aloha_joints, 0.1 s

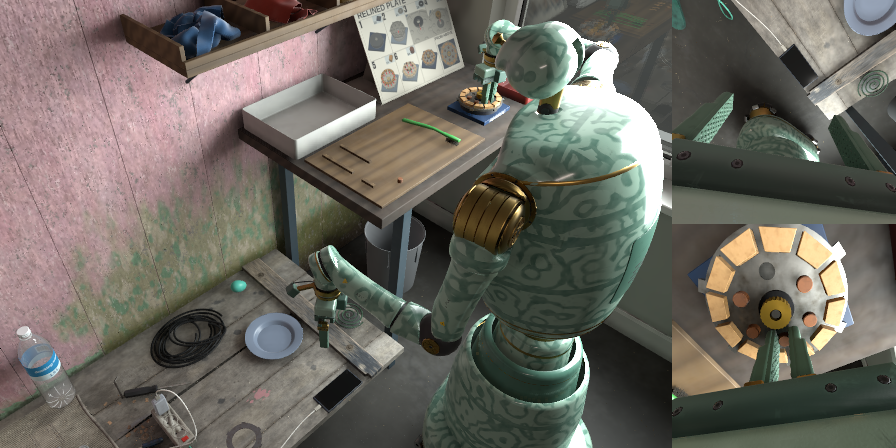R joints 72 84 -60 87 121 -108 61, 448 -564 873, 0 0 -100, -40 -92 0, 13. L joints 14 6 4 102 54 -131 73, 422 292 630, 0 0 -100, 47 -88 0, 110. Torso joints 229. Base. Camera -139 991 1746, 46 -60 -66, -80 -61 0
[0.246, 0.106, 0.066, 1.786, 0.938, -2.286, 1.277, 1.00, 1.260, 1.461, -1.053, 1.524, 2.119, -1.886, 1.067, 0.11, 0.229, 0.000, 0.000, 0.000]

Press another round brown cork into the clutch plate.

[0.246, 0.106, 0.066, 1.786, 0.938, -2.285, 1.277, 1.00, 1.259, 1.461, -1.052, 1.523, 2.118, -1.886, 1.065, 0.06, 0.230, 0.000, 0.000, 0.000]
